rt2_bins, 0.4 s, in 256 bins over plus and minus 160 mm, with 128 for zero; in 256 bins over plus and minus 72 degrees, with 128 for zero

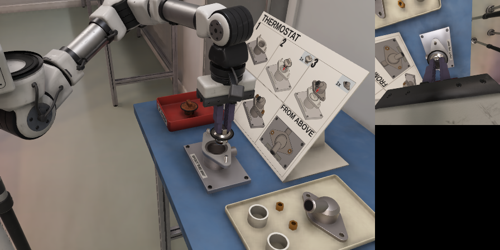R 609 -218 136, 0 0 -100, -98 21 0, 11. Camera 231 -688 568, 42 69 -58, 86 -52 0

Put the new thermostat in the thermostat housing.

0 130 143 112 128 128 128 255
